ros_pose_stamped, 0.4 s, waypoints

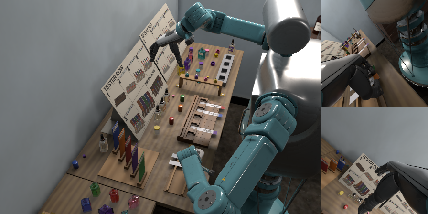R 482 14 379, 0 0 -100, 100 0 0, 96, tips 15 -12 123, 21 106 124, 4 106 125. L 285 190 13, 0 0 -100, -5 100 0, 12, tips 17 -28 106, 17 -66 108, 7 -43 74. Base. Camera 148 934 1030, 27 -69 -67, -93 -36 0
right_pose: {position: {x: 0.4820, y: 0.0142, z: 0.3795}, orientation: {x: 0.707, y: 0.707, z: 0.000, w: 0.000}}
right_gripper: {position: 0.0960}
right_thumb: {thumb_x: 0.0150, thumb_y: -0.0119, thumb_z: 0.1231}
right_index: {index_x: 0.0212, index_y: 0.1056, index_z: 0.1243}
right_middle: {middle_x: 0.0040, middle_y: 0.1062, middle_z: 0.1253}
left_pose: {position: {x: 0.2852, y: 0.1896, z: 0.0128}, orientation: {x: -0.024, y: 1.000, z: 0.000, w: 0.002}}
left_gripper: {position: 0.0120}
left_thumb: {thumb_x: 0.0171, thumb_y: -0.0277, thumb_z: 0.1061}
left_index: {index_x: 0.0174, index_y: -0.0663, index_z: 0.1076}
left_middle: {middle_x: 0.0066, middle_y: -0.0431, middle_z: 0.0740}
base: {forward: 0.0000, left: 0.0000, turn_left: 0.000}

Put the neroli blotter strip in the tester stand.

right_pose: {position: {x: 0.4821, y: 0.0142, z: 0.3795}, orientation: {x: 0.707, y: 0.707, z: 0.000, w: 0.000}}
left_pose: {position: {x: 0.2861, y: 0.1900, z: 0.0086}, orientation: {x: -0.024, y: 1.000, z: 0.000, w: 0.003}}
left_gripper: {position: 0.0118}
left_thumb: {thumb_x: 0.0172, thumb_y: -0.0271, thumb_z: 0.1060}
left_index: {index_x: 0.0174, index_y: -0.0662, index_z: 0.1077}
left_middle: {middle_x: 0.0066, middle_y: -0.0429, middle_z: 0.0738}
